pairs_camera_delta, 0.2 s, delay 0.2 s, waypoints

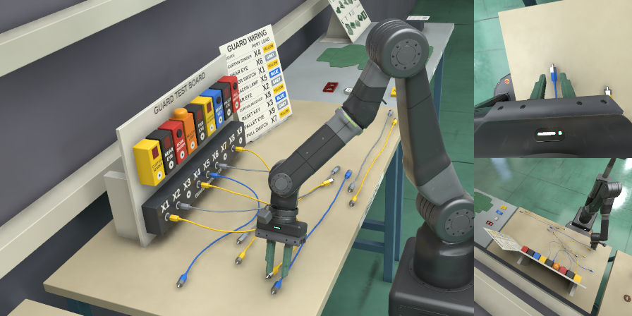R 95 262 1339, -9 99 15, -87 -15 46, 28. Base. Camera 914, -10 -88 -46

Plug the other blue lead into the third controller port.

position x=-1 y=+3 z=+1 rotation rx=-0.1 ry=+0.0 rz=+0.0 | base forward=+0 left=+0 turn_left=+0.0
